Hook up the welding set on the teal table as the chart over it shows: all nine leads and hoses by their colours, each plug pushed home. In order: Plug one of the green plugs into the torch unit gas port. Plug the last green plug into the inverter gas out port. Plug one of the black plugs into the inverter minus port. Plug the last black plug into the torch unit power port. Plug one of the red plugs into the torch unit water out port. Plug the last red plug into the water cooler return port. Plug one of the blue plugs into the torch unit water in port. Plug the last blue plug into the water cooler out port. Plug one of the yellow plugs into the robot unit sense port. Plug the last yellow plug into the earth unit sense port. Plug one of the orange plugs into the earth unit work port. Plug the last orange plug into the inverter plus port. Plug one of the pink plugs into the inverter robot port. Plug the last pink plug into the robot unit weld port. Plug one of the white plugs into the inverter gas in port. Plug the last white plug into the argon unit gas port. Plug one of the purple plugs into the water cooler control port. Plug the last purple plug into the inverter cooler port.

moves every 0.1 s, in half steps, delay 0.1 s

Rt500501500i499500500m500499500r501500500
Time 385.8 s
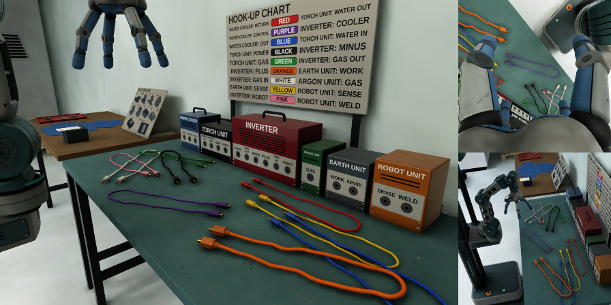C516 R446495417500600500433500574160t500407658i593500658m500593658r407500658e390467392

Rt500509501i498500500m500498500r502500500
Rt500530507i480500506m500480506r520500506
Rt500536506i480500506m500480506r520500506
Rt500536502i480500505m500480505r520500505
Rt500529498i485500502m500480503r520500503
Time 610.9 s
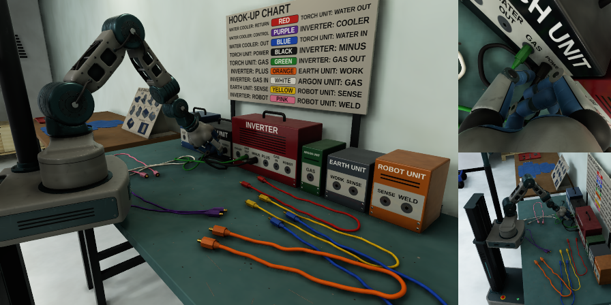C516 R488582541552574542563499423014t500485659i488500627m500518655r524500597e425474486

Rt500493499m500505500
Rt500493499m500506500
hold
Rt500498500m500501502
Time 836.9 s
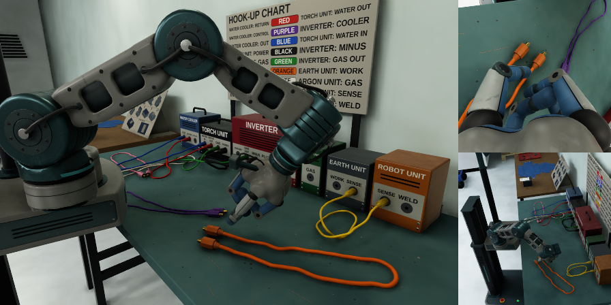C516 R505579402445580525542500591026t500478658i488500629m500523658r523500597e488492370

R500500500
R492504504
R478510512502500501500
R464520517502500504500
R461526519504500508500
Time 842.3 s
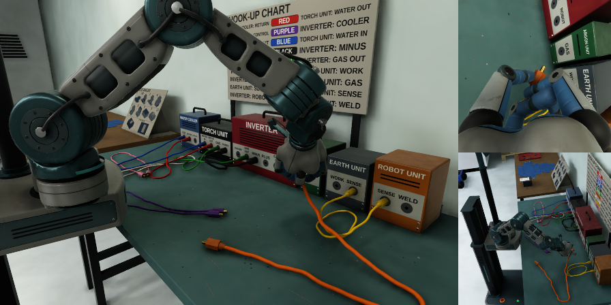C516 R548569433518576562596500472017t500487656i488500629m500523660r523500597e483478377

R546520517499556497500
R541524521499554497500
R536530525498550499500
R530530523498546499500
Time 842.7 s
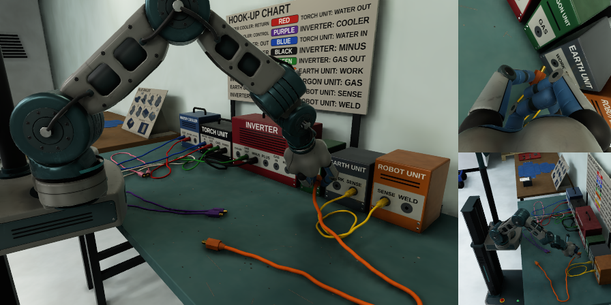C516 R558573435538576553581500441017t500488656i488500629m500524660r523500597e482477383

R526530522498542499500
R521526519499534497500
R515524517499522497500
R511516512500510500500
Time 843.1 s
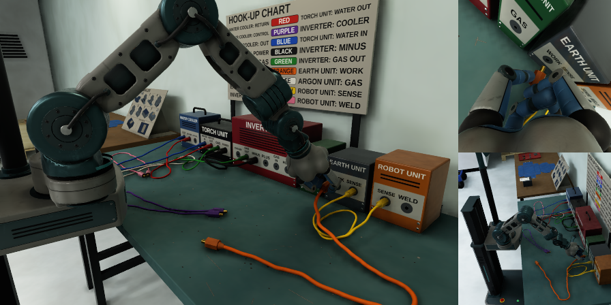C516 R565580440553576538559500419017t500488656i488500629m500524660r523500597e484479395

R504508508500504500500
hold
hold
hold
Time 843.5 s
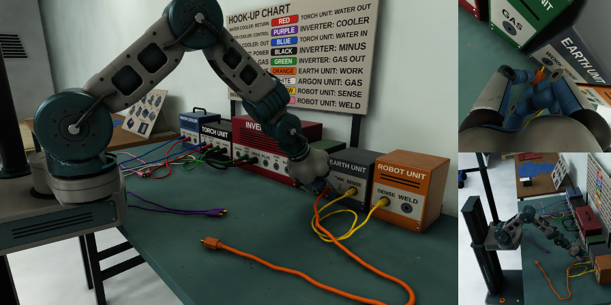C516 R566581441554576537556500417017t500488656i488500629m500524660r523500597e485480396

R506498506496508502500
R509498511494516506500
R512498515496518507500
R510498509497514505500
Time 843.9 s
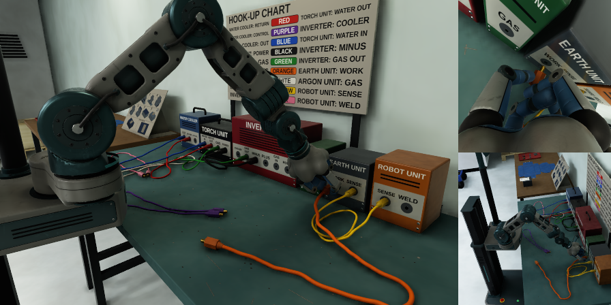C516 R566581442555577532552499415017t500488656i488500629m500524660r523500597e485479399

hold
R501498503499502502500
hold
R500500500
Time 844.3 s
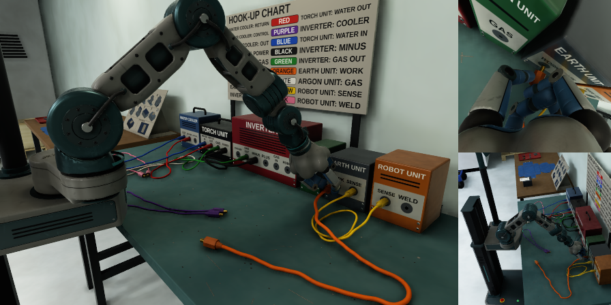C516 R568581443554579528547499412017t500488656i488500629m500524660r523500597e486479402

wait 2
R502500501
R503500502
R507500504
R508500506
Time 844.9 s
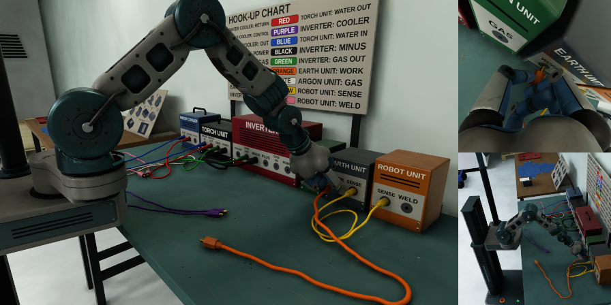C516 R568581443554579528547499412017t500488656i488500629m500524660r523500597e486479402

hold
R504498505
hold
hold
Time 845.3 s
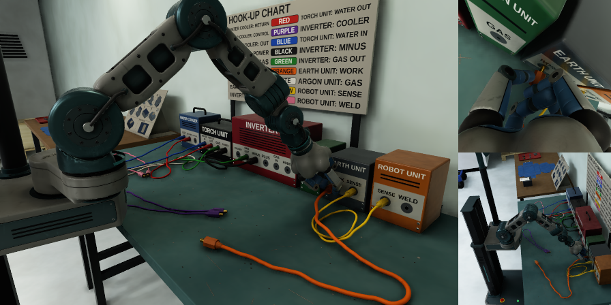C516 R569581443554579528547499412017t500488656i488500629m500524660r523500597e487479403

R499498502
R496498499
R496498499
R497500498
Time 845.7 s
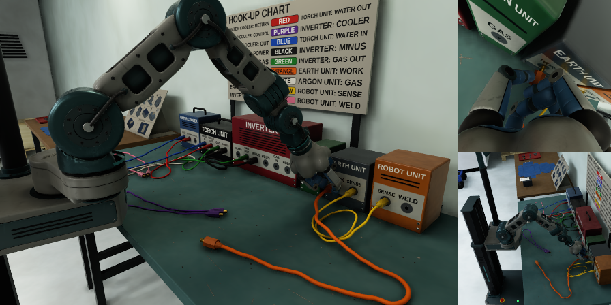C516 R568581443554579528547499412017t500488656i488500629m500524660r523500597e486479402

hold
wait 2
R498502499
R499504497
hold
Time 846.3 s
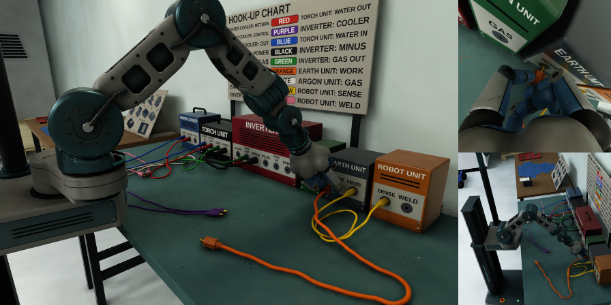C516 R568581443554579528547499412017t500488656i488500629m500524660r523500597e486479402

R503500499
R507500504
R507500507
R506500506
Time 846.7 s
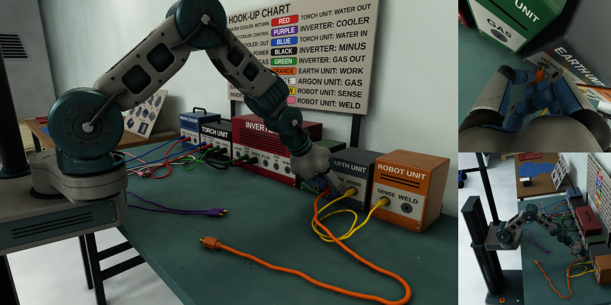C516 R569581443554579528547499412017t500488656i488500629m500524660r523500597e487479402

hold
hold
R502498504
R502496504
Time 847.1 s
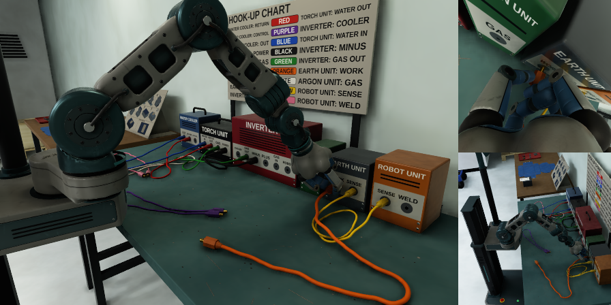C516 R569582444554579528547499412017t500488656i488500629m500524660r523500597e487480403

R504496505
R506496506
R506496509
R508496510
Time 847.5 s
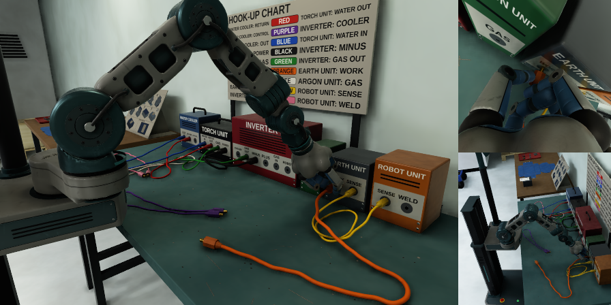C516 R569581444554579528547499412017t500488655i488500629m500524660r523500597e487480403

R508498510
R506500509
R506498509
hold
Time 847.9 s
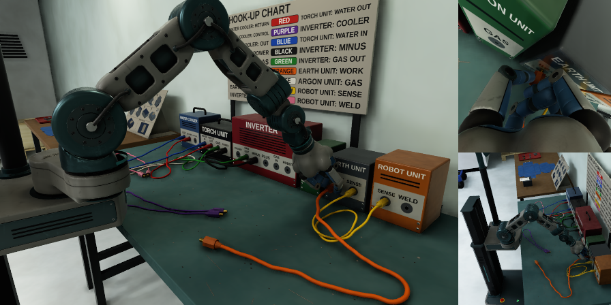C516 R570581445554580527546499411017t500489655i488500629m500525660r523500597e488480404

hold
hold
Rt500491499m500499498
Rt500493498m500501498
Rt500493498m500502499
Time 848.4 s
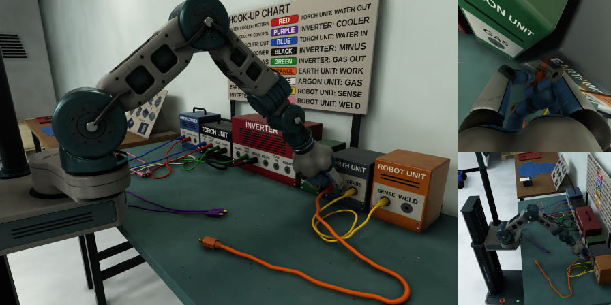C516 R571581445555579527546499411021t500486654i488500629m500526660r523500597e488480404

Rt500496501m500498498
Rt500499502m500493497
Rt500501502m500488495
Rt500502501m500487495
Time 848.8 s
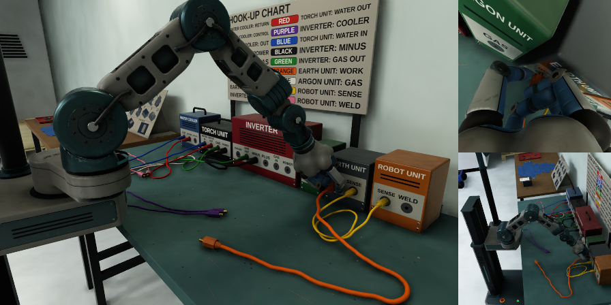C516 R571581446554579528547499412028t500481655i488500629m500527659r523500597e488480404

hold
Rt500501500m500489496
hold
hold
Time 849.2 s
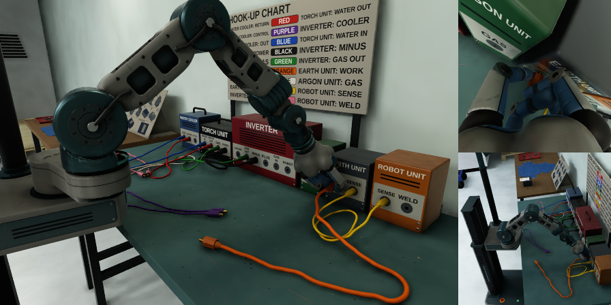C516 R571581446555579527546499411022t500482655i488500629m500524658r523500597e488480404

R492494497500492500500m500490497
R486490493501486498500e488496475
R482492488504478498500e488500461
R481498485504472498500m500490496
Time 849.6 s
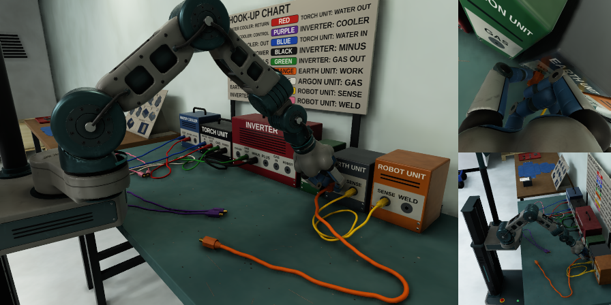C516 R570580444553579531552499415020t500483655i488500629m500522658r523500597e487480400

R488506489504478498500m500492496
R493508496m500496497
Rm500501499
R500500500500500500500m500505500
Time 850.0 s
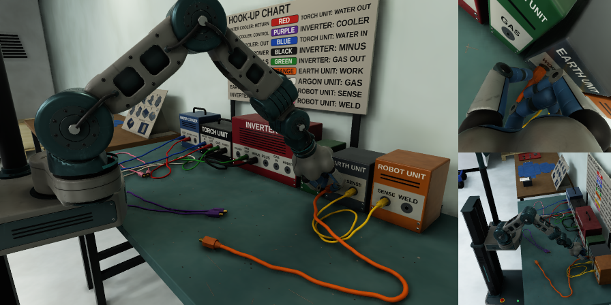C516 R568580443551577539562499421016t500483655i488500629m500518656r523500597e487481396

Rm500507501
Rm500508503
R500500500m500505503
Rm500499502
